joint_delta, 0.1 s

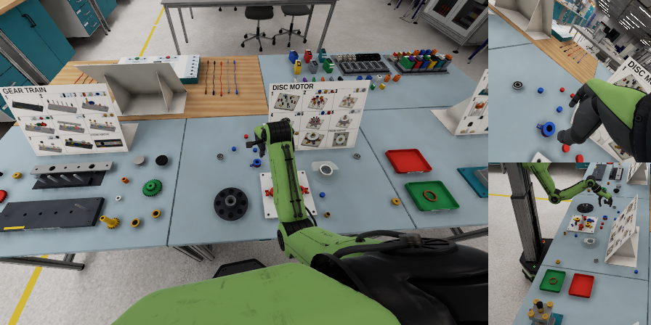R joints 18 0 103 -84 0, 566 -155 126, 1 0 -100, 100 0 1, 36, tips 15 12 124, 15 82 125, 6 44 74, -10 40 66. Torso joints 770. Base. Head -10 56. Camera 120 -13 713, 55 -10 -83, -18 -98 0

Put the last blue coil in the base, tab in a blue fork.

R504500506490500501t500500500i500500500m499500499r500500500 T474 B500500500
